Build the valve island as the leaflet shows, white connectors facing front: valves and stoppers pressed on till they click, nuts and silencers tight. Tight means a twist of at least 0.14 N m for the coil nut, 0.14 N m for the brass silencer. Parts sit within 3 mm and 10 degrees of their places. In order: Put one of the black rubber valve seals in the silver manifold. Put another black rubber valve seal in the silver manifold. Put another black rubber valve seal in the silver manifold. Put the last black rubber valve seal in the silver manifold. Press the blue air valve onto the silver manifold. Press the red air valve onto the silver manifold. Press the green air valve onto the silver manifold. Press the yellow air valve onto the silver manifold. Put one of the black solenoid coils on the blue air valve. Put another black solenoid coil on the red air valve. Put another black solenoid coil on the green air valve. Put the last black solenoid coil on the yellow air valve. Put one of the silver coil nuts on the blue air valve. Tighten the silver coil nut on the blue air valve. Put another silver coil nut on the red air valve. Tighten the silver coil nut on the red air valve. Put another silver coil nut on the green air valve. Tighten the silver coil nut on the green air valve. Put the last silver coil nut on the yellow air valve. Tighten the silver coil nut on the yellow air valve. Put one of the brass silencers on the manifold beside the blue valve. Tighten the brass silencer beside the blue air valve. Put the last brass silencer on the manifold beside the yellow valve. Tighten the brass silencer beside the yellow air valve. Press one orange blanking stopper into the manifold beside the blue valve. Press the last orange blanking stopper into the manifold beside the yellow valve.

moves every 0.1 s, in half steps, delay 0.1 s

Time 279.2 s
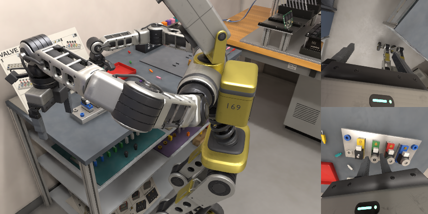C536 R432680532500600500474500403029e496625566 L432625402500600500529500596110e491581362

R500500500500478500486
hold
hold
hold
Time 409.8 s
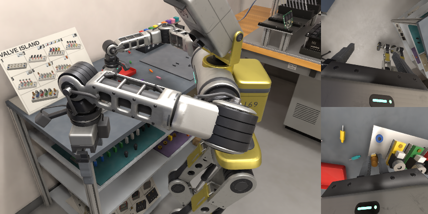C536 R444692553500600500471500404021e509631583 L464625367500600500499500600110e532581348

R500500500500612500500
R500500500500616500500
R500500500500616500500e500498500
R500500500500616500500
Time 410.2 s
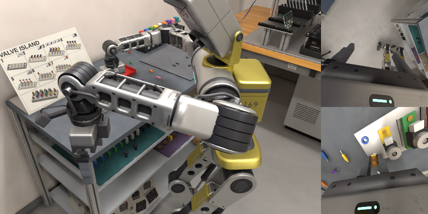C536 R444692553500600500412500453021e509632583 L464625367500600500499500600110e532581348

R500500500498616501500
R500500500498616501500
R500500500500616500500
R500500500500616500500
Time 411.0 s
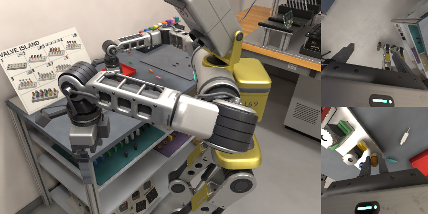C536 R444692553500600500482500598021e509633583 L464625367500600500499500600110e532581348

R500500500500616500500
R500500500500616500500
R500500500500616500500e501496502
R500500500500616500500
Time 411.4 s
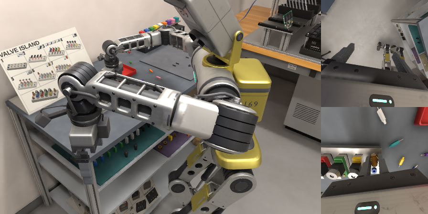C536 R444692553500600500565500576021e509633583 L464625367500600500499500600110e532581348

R500500500500618500500
R500500500500618500500
R500500500500616500500
R500500500500616500500
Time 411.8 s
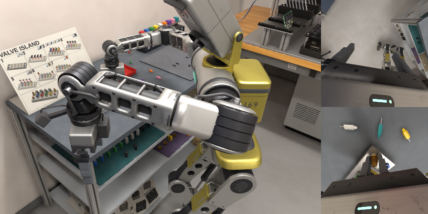C536 R444692553500600500600500497021e510634583 L464625367500600500499500600110e532581348

R500500500500616500500
R500500500500608500500
R500500500500566500500
R500500500500522500500
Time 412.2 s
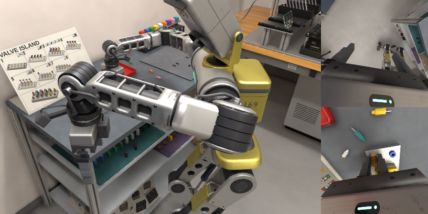C536 R444692553500600500567500426021e510635583 L464625367500600500499500600110e532581348

R500500500500504500500
hold
R500500500500500500515
R500500500500500500510
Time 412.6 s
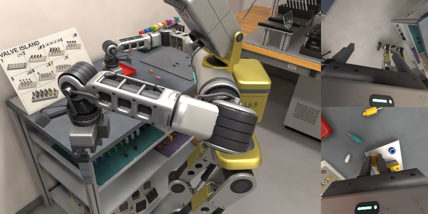C536 R444692553500600500564500423021e510635583 L464625367500600500499500600110e532581348

hold
hold
R500500500500492500500
R500500500500452500500
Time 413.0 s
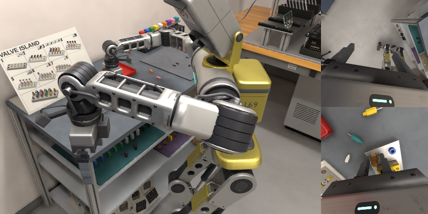C536 R444692553500600500564500423031e510635583 L464625367500600500499500600110e532581348

R500500500500408500500
R500500500500390500500e501490502
R500500500501386502500
R500500500501386502500
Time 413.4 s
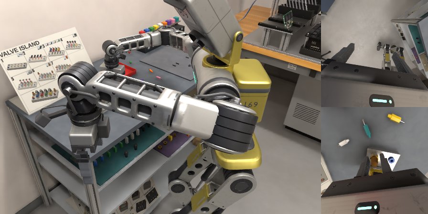C536 R444692553500600500598500480031e510634583 L464625367500600500499500600110e532581348

R500500500500386500500
R500500500500386500500
R502500499500386500500
R502500499502386499500
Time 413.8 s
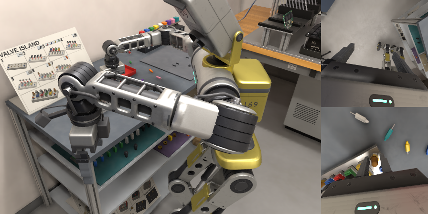C536 R444692553500600500571501571031e510634583 L464625367500600500499500600110e532581348

R500500500502386499500
R500500500500386500500
R500500500500386500500e501492502
R500500500500386500500
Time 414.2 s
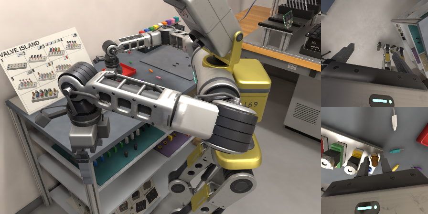C536 R444692553500600500491500600031e510633583 L464625367500600500499500600110e532581348

R498498501500386500500
R500500500500386500500
R500500500500386500500
R500502500500386500500
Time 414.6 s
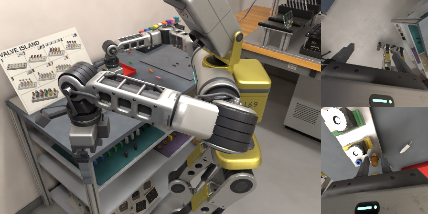C536 R444692553500600500418500557031e510633583 L464625367500600500499500600110e532581348

R500500500500386500500
R500500500500386500500
R500500500500386500500e498490501
R501500502500386500500
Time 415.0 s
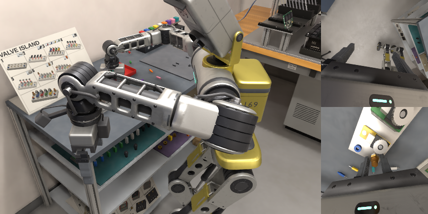C536 R444692553500600500401500485031e510633583 L464625367500600500499500600110e532581348

R501498502500386500500
R500500500500386500500
R500500500500394500500
R500500500500434500500
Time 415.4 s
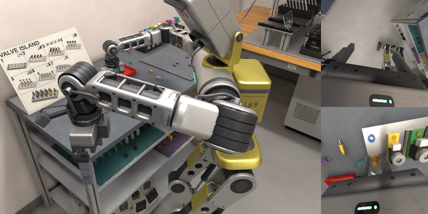C536 R444692553500600500448500415031e510631583 L464625367500600500499500600110e532581348

R501500502502478499485
hold
R501500502500500500500
hold
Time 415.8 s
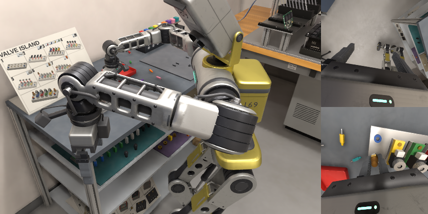C536 R444692553500600500465500406021e510631583 L464625367500600500499500600110e532581348

R500500500500508500494
R500500500500548500500
R500500500500592500500
R500500500500610500500
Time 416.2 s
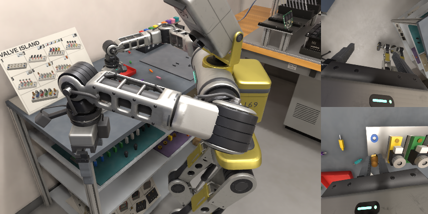C536 R444692553500600500443500418021e510631583 L464625367500600500499500600110e532581348

R500500500500614500500
R500500500500614500500
R500500500500614500500e500496500
R500500500500614500500
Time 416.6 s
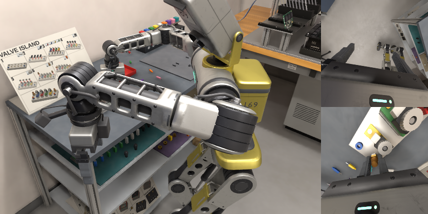C536 R444692553500600500400500491021e510632583 L464625367500600500499500600110e532581348

R500500500500614500500
R500500500500614500500
R500500500500614500500
R502500499500612500500
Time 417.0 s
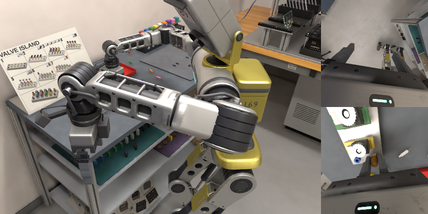C536 R444692553500600500429500570021e509632583 L464625367500600500499500600110e532581348

R502500499500612500500
R502500499500614500500
R502500499500614500500e501494502
R502500499500614500500
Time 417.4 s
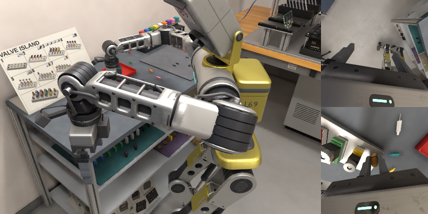C536 R444692553500600500518500598021e509633583 L464625367500600500499500600110e532581348

R502500499500614500500
R502500499500614500500
R502500499500614500500
R502500499500612500500
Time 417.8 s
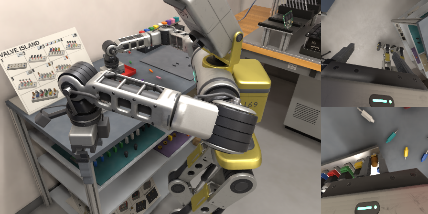C536 R444692553500600500587500549021e509634583 L464625367500600500499500600110e532581348

R502500499500612500500
R499500498500614500500
R499500498500614500500
R499500498501614502500
